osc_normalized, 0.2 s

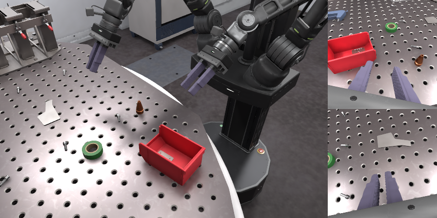R 690 -201 1095, 59 0 -81, 0 -100 0, 14. L 532 120 1100, 77 -14 -62, -32 -93 -19, 41. Camera 1053 567 1600, -51 -56 -65, -73 68 0

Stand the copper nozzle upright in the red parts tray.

[0.001, -0.007, 0.000, 0.000, 0.000, 0.000, 0.75, 0.045, -0.153, -0.041, -0.014, 0.159, -0.003, 0.26]
